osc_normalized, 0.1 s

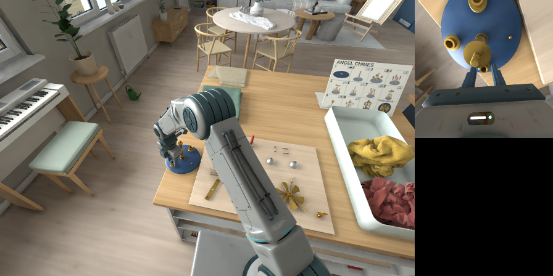R 476 414 49, 0 0 -100, -50 -87 0, 35. Base. Head 10 48. Camera 1 164 782, 66 12 -74, 17 -99 0

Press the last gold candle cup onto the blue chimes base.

[-0.012, -0.030, 0.083, -0.012, -0.006, -0.027, 0.37, 0.000, 0.000, 0.000, 0.000, 0.000]
